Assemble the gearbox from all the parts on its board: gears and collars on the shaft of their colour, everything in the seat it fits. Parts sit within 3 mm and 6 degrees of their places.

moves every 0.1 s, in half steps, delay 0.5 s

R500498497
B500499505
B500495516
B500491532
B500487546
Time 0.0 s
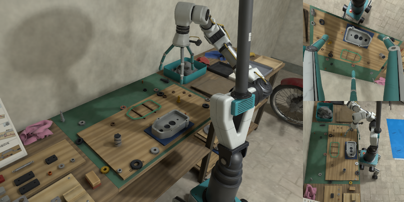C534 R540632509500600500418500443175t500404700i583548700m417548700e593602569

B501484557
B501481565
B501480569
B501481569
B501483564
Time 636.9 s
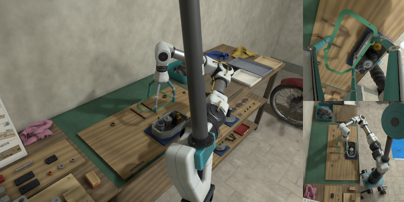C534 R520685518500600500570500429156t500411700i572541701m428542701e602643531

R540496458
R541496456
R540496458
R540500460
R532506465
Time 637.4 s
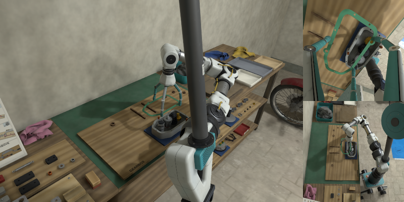C534 R528684510500600500570500429156t500411700i572541701m428542701e608645529

R530514467
R525522475
R520530480
R511534489
R506534494
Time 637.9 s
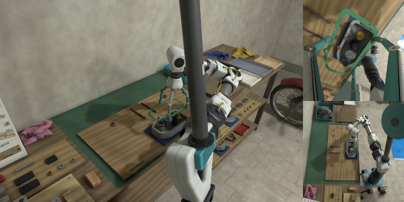C534 R536684502500600500570500429156t500411700i572541701m428542701e613648527

R501528496
R501520496e513514493
R501514496e510514493
R500510497
R500506497
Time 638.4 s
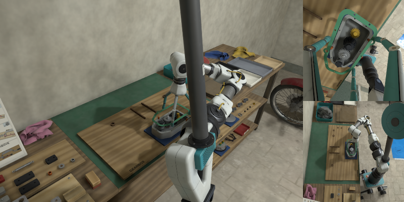C534 R541690498500600500570500429156t500411700i572541701m428542701e618651524

hold
R500500497
hold
hold
hold
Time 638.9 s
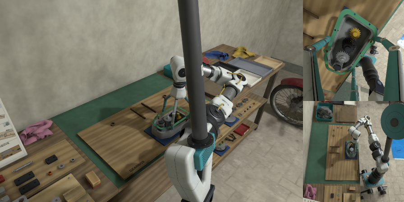C534 R541695497501600500570499429156t500411700i572541701m428542701e620653523

R501498496
R500500494
R500502494
R499504496
hold
R501502496
R501502496
R500500494
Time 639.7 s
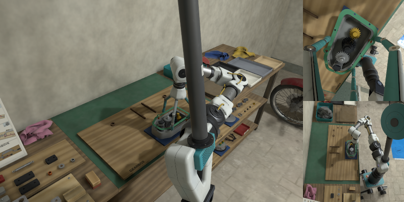C534 R541695497500600500570500429156t500411700i572541701m428542701e621653522

hold
hold
hold
hold
Ri497494501m502492501
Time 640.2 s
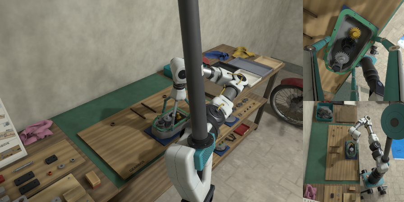C534 R541696497500600500570500429156t500411700i572541701m428542701e621653522

R501498499
R501500499
hold
R500500497
R501500496
R501500496
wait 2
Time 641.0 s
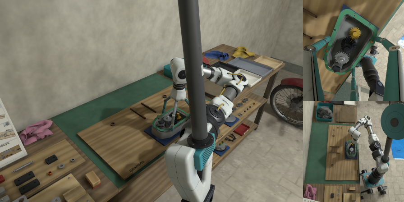C534 R541697497500600500570500429156t500411700i572541701m428541701e621653522

R500498497
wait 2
R500498497
hold
R500500497
R500502497
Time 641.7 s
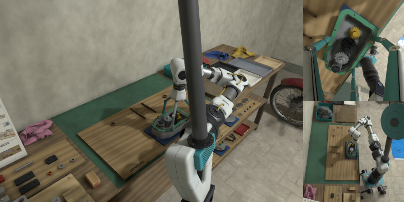C534 R541697497500600500571500429156t500411700i572541701m428541701e621653522

R499502499
R499502499
R500502497
hold
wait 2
Rt500509502i498495501m502495501
